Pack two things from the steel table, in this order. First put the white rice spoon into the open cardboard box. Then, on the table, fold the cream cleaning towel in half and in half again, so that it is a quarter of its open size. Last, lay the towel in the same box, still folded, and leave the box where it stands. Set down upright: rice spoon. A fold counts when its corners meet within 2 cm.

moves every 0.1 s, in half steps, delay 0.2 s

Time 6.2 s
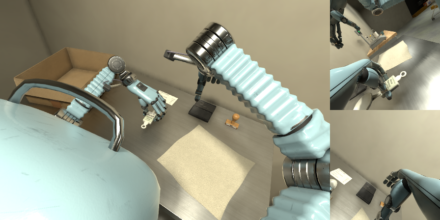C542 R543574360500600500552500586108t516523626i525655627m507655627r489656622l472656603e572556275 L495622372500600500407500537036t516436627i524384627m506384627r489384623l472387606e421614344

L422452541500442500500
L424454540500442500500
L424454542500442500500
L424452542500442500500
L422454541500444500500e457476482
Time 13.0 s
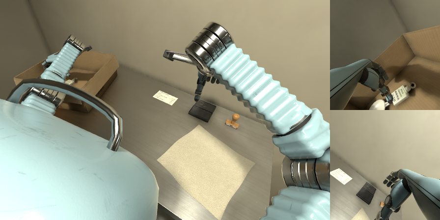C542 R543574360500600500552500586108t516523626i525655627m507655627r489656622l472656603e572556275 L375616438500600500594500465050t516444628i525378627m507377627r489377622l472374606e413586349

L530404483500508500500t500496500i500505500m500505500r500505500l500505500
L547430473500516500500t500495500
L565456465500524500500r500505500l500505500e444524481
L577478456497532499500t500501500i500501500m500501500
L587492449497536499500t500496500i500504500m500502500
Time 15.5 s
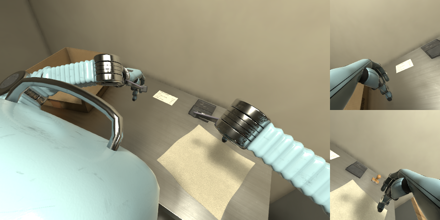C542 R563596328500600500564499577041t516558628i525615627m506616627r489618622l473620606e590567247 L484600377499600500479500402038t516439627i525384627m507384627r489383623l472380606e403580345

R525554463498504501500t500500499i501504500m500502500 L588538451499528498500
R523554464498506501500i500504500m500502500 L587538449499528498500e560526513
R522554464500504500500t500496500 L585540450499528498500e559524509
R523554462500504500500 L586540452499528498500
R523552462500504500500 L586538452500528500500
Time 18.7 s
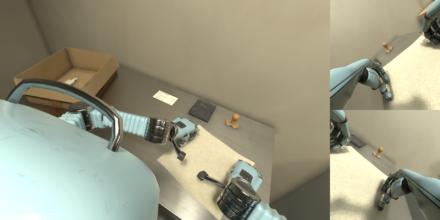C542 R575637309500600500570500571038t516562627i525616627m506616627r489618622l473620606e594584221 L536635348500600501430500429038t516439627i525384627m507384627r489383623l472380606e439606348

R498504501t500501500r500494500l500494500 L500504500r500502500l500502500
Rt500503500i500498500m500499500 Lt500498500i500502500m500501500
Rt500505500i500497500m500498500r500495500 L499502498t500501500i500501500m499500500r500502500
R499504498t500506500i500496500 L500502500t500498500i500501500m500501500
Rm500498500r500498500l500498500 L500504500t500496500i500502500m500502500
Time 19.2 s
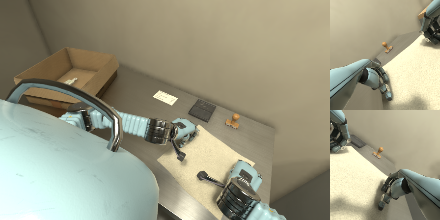C542 R575637309500600501570499571035t516564627i525615627m506616627r489612622l473614606e594584221 L536636348500600501430501429037t516438627i525385627m507384627r489384623l472382606e439606348

Rt501505499i500495500m500496500r500495500l500495500 Lt500494500i500503500
R500506500 L500502500t500502500i500500499m501500500
Rt500502499i500498500m500497500l500497500 L500502500t500501500i500499500m500501500
Rr500498500l500498500 L500504500i500499500
R499504498t500499500r500498500
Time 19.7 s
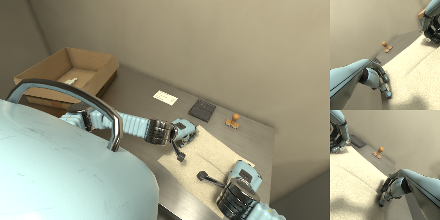C542 R575637309500600501570499571023t517571626i525609627m506611627r489607623l473609606e594584221 L536637348500600501430500429034t516436627i525386627m507386627r489385623l472382606e439607348

L500502500t500501500r500504500l500504500
R499506498t500498501r500501500l500501500 Lt500500499i500502500r500506500l500506500
Rt500497501i500501501m500501501r500505500l500505500 L500504500t500498500i500503500m500501500
Rt500496500i500502501r500507500l500507500 Lt500495500i500504500m500502500r500503500l500503500
Lt500495500i500504500m500503500r500502500l500503500
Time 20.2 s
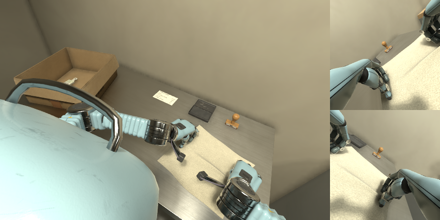C542 R575637309500600501570499571023t516570626i525609627m506610627r489606623l472609606e594584221 L536637348500600501430501429033t516436627i525387627m506386627r489390623l472387606e439607348

Ri500502501m500502500 L500506500t500494499i500506500m500505500r500505500l500505500
Rt500501500i500501501m500501500r500495500l500495500 Lm500505500r500505500
Rt500503500i500499500m500499500r500494500l500493500 L498504501500500500500t500496499i500504500r500504500l501504500
Rt500505500i500497500m500498500r500495500 Lm500502500r500503500
Rt500505499i500497500m500498500 Lt500500501i500501500l500502500
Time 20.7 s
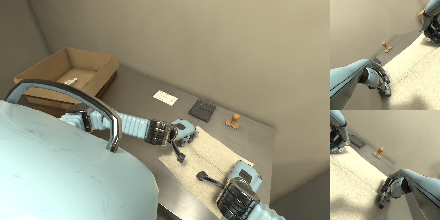C542 R575637309500600501570499571027t516567626i524610627m506611627r489609623l472612606e594584221 L536637348500600501430501429019t516429626i525394627m506392627r489396623l472393606e439607347

R500504500t500504499i500497500m500497500r500498500l500499500 L500506500t500501500i500501500m500502500r500502500l500502500
R500506500t500503499i500497500l500499500 L500506500t500497498i500505500m500506500r500506500l500506500
Rr500498500
Rt500501500i500498500m500498500r500498500l500498500 Lt500498499i500502500m500502500r500501500l500501500
Rt500503498i500495500m500494500r500494500l500494500 Lt500501501r500496500l500496500
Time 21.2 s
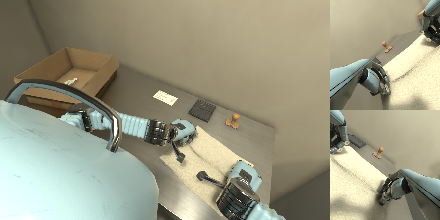C542 R575637309500600501570499571014t516576627i524606627m506607627r489605623l472608606e594584221 L536637348500600501430501429010t516425626i525398627m506398627r489402623l472399606e439607347

R502506499m500495500 Lt500498500i500498501r500494500l500495500
L500506500t500498501i500500501m500501501r500499500l500499500
Rt500501500i500498500 Lt500499500r500505500l500505500
Rt500501500m500499500r500499500l500499500 Lt500498499i500502500m500501500
R500506500 Lt501497498i500503499m500501499
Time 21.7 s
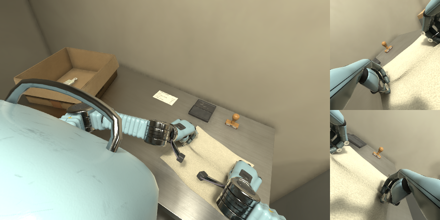C542 R575637309500600501570499571006t516579624i524601626m506602627r489599623l472602606e594584221 L536637348501600501430501429006t516422626i525400627m506399627r489399623l472396606e439607347

Rt500501500i500499500m500499500r500499500l500499500 Lt500497499i499503500m500501500r500502500l500502500
R499508498t500501500l500499500 Lm500501500
Lt500499500i500501500
Rt500501500
hold
R500506500 L501508502
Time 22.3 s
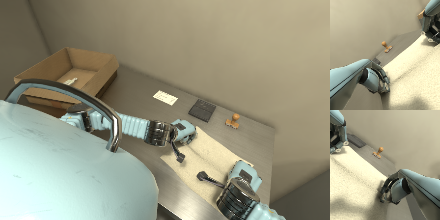C542 R575637309500600501570499571003t516581624i525599626m506601626r489597623l472600606e594584221 L536637348501600501430501429000t516419625i524403626m506401627r489405623l472402606e439607347

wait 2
R498480501500498500500 L497480499500498500500
R498452501 L495452498
R496430502499498498500 L494428496500496500500
R495424502499496498500 L492422492498496501500
R493422505500490500500 L489422490498492501500
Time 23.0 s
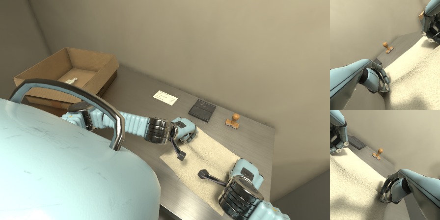C542 R575633310500600501570499572002t516581624i525599626m506601626r489597623l472600606e594581221 L535633348501600501430501428000t516419625i525403626m506401627r489405623l472402606e439605348

R492426508500486500500t500497502i500497501m500496501r500495500l500495500 L483426486501486502500e525450511
R493454505t500499502r500497500l500497500 L486452489e516462506
Rt500497502i500496501m500496501
R501500502t500497500i500496500m500496500
Rt500503499i501500500m501500500
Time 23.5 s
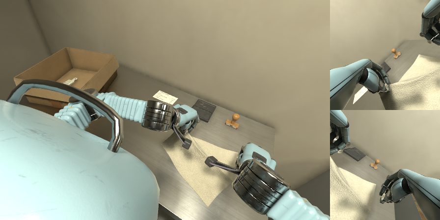C542 R573614311501600500564499577002t516579626i525597627m506598627r489594623l472597606e593572219 L532614345500600501436501423000t516418625i525403626m506401627r489405623l472402606e445594350

Rt500506498i500500499m500500499 L499500498
Rt501508497i500499499m500499499
Rt501506498i499497499
hold
Rt500501500i500499501m500498501
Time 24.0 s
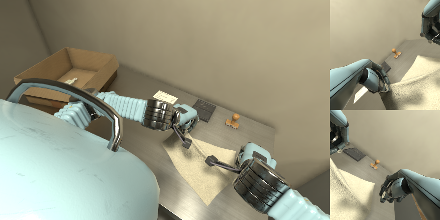C542 R573614311501600500564499577000t516582625i525594627m507595627r489594623l472597606e593572219 L532614345500600500436500423000t516418625i525403626m506401627r489405623l472402606e445594350

Rt500502499i500498500m500498500
R498506501t500501500i500500501m500500501r500502500l500502500
R497518503t500492502i501509501m500509501r500510501l500510501
R494528507500498500500t500482502i501517500m500517500r500519500l499517500
R492534508t500480502i500520500m500515500r500515500l501516499
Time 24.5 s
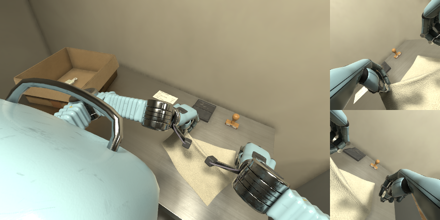C542 R573615311501600500564499577000t516583625i525595628m507595628r489596623l472599606e594572220 L532614345500600500436500423000t516418625i525403626m506401627r489405623l472402606e445594350

R494536507t500487500i499513499m500513499r500512499l501512499
R494536507
R494536507500498500500l500503500
R492536508
R494532507
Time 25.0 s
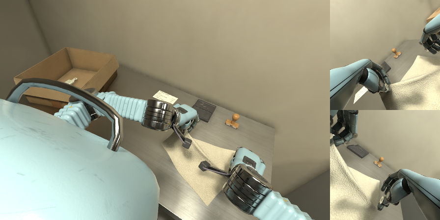C542 R572625313501600500563499577038t516561629i525616627m507616627r489616622l473619606e594578223 L532614345500600500436500423000t516418625i525403626m506401627r489405623l472402606e445594350

R496524506
R497516503
hold
hold
R499498498501498502500
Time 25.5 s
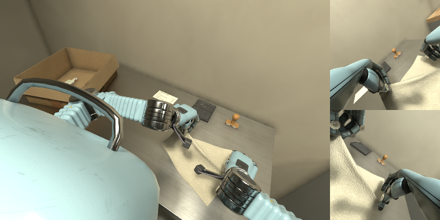C542 R571632315501600500563499578038t516562627i525616627m507616627r489617622l472619606e594584225 L532614345500600500436500423000t516418625i525403626m506401627r489405623l472402606e445594350

hold
R499500498500500500500
R500506500
R500514500
R500518500
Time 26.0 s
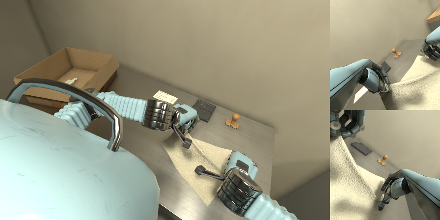C542 R571632315500600501562499578038t516562627i525616627m507616627r489617622l472620606e594583224 L532614345500600500436500423000t516418625i525403626m506401627r489405623l472402606e445594350

R498518501
R498516501
R500512500
R499508498
R499506498
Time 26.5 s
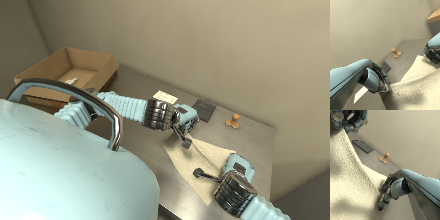C542 R571636315500600500562499578038t516562627i525616627m507616627r489617622l472620606e594586225 L532614345500600500436500423000t516418625i525403626m506401627r489405623l472402606e445594350

hold
R500504500
R500506500t500502500i500499500r500494500l500494500
R499506498t500504500i500498500m500499500
Rt500506500i500496500m500498500
R499508498
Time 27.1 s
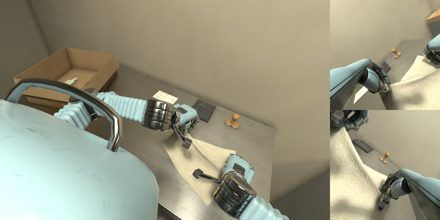C542 R571637315500600501562499578036t516563627i525616627m507616627r489613622l472616606e594587224 L532614345500600500436500423000t516418625i525403626m506401627r489405623l472402606e445594350

Rt500507499i500494500m500495500r500496500l500496500
Rt500504499i500496500
Rt501504499i500496500m500496500r500496500l500496500
Rt501503499i500497500m500497500r500497500l500497500
R499506498t500503499
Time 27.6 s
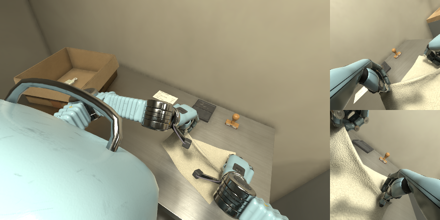C542 R571637315501600501562499578023t516571626i525609627m507611626r489608622l472610606e594587224 L532614345500600500436500423000t516418625i525403626m506401627r489405623l472402606e445594350

Rt500503501i500498501r500498500
Rm500499501l500499500
R499506498i500498500
R499508498t500501500m500499500r500499500l500498500
Rt500504498i500494500m500494500r500494500l500494500
